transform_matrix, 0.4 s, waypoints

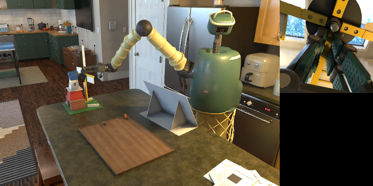R 541 -876 302, 86 -50 4, 49 86 15, 13. Base. Camera 1878 415 797, -80 -48 -36, -51 86 0
matrix: 0.107 0.493 0.864 0.541 0.113 0.857 -0.503 -0.876 -0.988 0.151 0.036 0.302; gripper: 0.013
base: 0.000 0.000 0.000

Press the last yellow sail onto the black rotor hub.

matrix: 0.112 0.495 0.862 0.538 0.109 0.856 -0.506 -0.875 -0.988 0.150 0.042 0.302; gripper: 0.000
